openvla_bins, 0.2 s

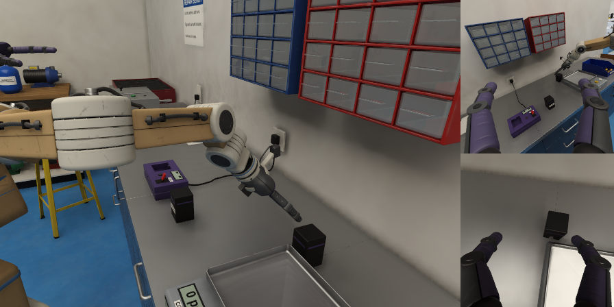R 115 120 730, 52 57 64, 54 36 -76, 111, tips 0 -64 146, 0 63 147. L -528 -264 818, 99 11 -3, -8 52 -85, 126, tips 0 75 146, 0 -74 147. Camera 551, 2 -93 -38

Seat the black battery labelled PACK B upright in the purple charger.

154 147 126 122 145 139 226 128 128 128 128 128 128 128 128 128 128 128 128 255 128 128 128 128 128 128
